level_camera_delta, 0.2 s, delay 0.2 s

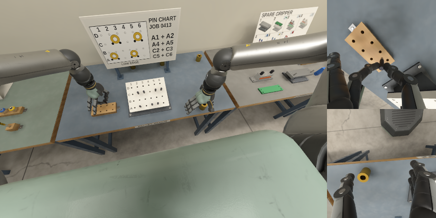R 210 568 329, 0 100 0, -98 0 -20, 126, tips 0 -75 145, 23 74 147, 0 74 147, -23 74 147. L -378 600 393, -1 100 3, 55 -2 84, 6, tips 0 13 144, 23 -95 136, 0 -11 146, -23 -95 136. Base. Camera 1513, 0 87 48, 100 0 0

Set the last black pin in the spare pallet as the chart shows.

R500500500t500500500i500500500m500500500r500500500 L585473472515500505494t500487494i500509506m500520490r500511507 B500500500
